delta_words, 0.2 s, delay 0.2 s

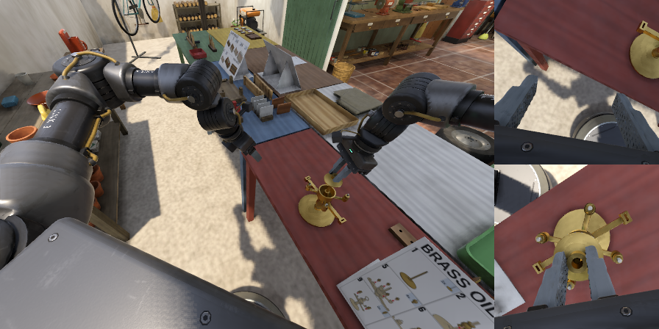R 287 470 366, -26 97 -3, -10 0 100, 21. L 7 437 448, 38 87 30, 62 0 -79, 84. Base. Camera 710, 0 75 66, 100 0 0

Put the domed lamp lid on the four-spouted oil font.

R down 9 away 1 close 21 L right 0 B500500500
